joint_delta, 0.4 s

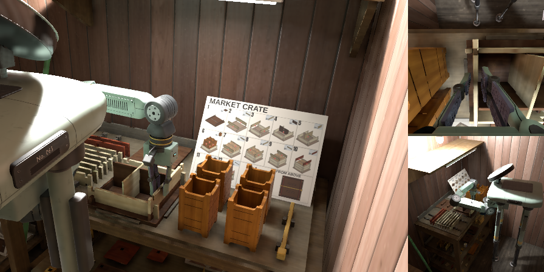R joints -31 109 68 133 62 92 83, 461 -208 94, 0 0 -100, 16 99 0, 22. Torso joints 603. Base. Camera -379 -470 663, 90 15 -41, 19 -98 6

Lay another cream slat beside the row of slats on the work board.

R501503500502502500497478 B500500500
